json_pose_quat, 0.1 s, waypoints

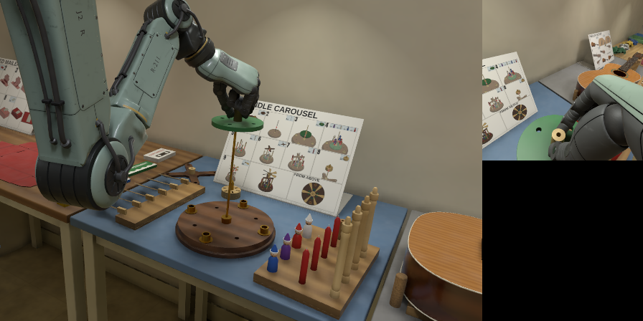R 571 16 323, 43 16 -89, 40 -92 3, 4, tips 20 41 149, 21 73 150, 8 54 76, -14 51 68. Base. Camera -221 -413 527, 84 43 -34, 48 -87 7
{"arm": {"position": [0.571, 0.016, 0.323], "rotation": [0.032, -0.950, -0.203, -0.234], "gripper": 0.004, "thumb": [0.020, 0.041, 0.149], "index": [0.021, 0.073, 0.150], "middle": [0.008, 0.054, 0.076], "ring": [-0.014, 0.051, 0.068]}, "base": [0.000, 0.000, 0.000]}

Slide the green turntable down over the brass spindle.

{"arm": {"position": [0.578, 0.021, 0.323], "rotation": [0.035, -0.949, -0.207, -0.236], "gripper": 0.000, "thumb": [0.022, 0.052, 0.145], "index": [0.023, 0.061, 0.146], "middle": [0.008, 0.053, 0.077]}, "base": [-0.001, 0.000, 0.000]}
